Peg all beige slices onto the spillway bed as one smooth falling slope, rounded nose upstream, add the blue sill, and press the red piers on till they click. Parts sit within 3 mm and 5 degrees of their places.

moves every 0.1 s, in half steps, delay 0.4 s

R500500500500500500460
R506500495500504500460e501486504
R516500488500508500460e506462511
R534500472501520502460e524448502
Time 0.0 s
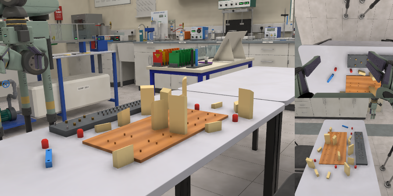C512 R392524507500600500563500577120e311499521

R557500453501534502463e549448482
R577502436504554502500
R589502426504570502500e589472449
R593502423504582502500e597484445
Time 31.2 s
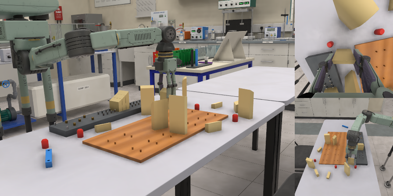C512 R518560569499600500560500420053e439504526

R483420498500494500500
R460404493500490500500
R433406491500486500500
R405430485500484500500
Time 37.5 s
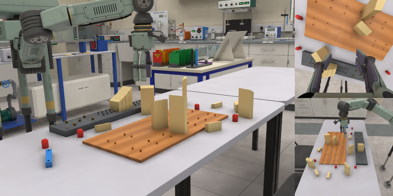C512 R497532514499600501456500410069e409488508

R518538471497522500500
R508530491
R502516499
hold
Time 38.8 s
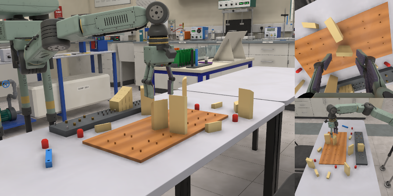C512 R509543492500600500412500452069e422495513

R500516500
R500508500
hold
hold
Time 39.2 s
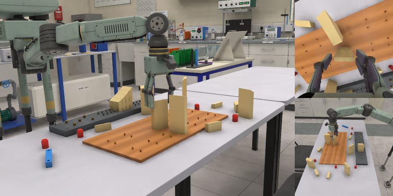C512 R509552492500600500412500452069e421499511

R500488500
R500472500500498500500
R499442506500488500500
R498420514500478500500
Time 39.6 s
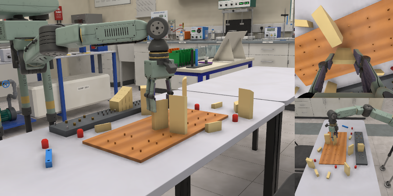C512 R509554492500600500412500452053e420500510

R493404533500462500500
R489396554500450500500
R484404578500442500500
R481418593500436500500
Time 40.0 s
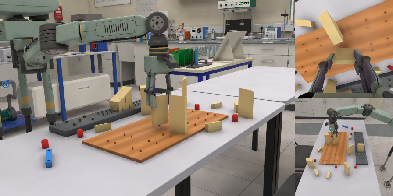C512 R509550492500600500413500450053e421498512

R477438604501430502500
R473452612501424502500
R469468620501422502500
R467480621501422502500
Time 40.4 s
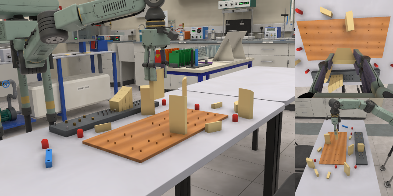C512 R507528503501600499436500423053e419488515

R464496624501422502500
R460512622502424503500e504514495
R456532617502426503500
R454550604501430502500
